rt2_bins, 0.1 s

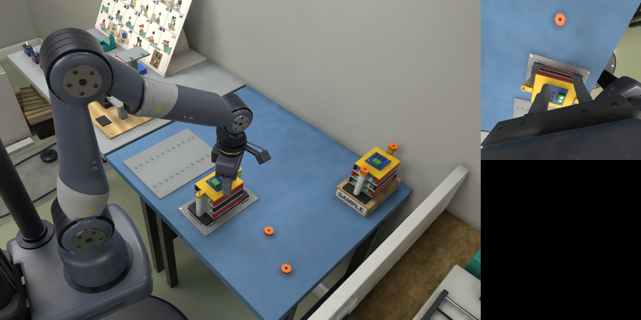R 414 -12 121, 0 0 -100, -68 -74 0, 46. Base. Camera 72 -612 878, 38 61 -70, 87 -49 4

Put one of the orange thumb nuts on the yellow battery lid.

0 132 121 125 127 128 157 149 128 128 128
